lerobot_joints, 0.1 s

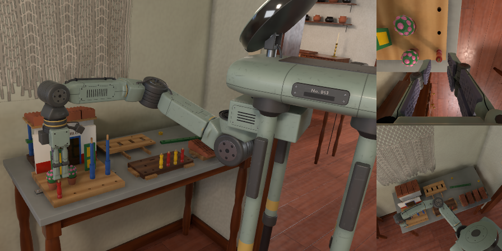R joints 6 109 -88 85 108 -94 9, 669 342 98, 0 0 -100, -94 34 0, 30. Torso joints 552. Base. Camera -108 941 590, 45 -83 -33, -86 -50 7
{"j1.pos": 6.5, "j2.pos": 108.7, "j3.pos": -87.6, "j4.pos": 84.5, "j5.pos": 108.4, "j6.pos": -93.9, "j7.pos": 9.2, "grip.pos": 25, "t1.pos": 552.2, "forward.pos": 0.0, "left.pos": 0.0, "turn_left.pos": 0.0}

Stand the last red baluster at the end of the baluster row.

{"j1.pos": 6.6, "j2.pos": 108.3, "j3.pos": -87.7, "j4.pos": 85.0, "j5.pos": 108.0, "j6.pos": -93.5, "j7.pos": 9.4, "grip.pos": 25, "t1.pos": 552.1, "forward.pos": 0.0, "left.pos": 0.0, "turn_left.pos": 0.0}
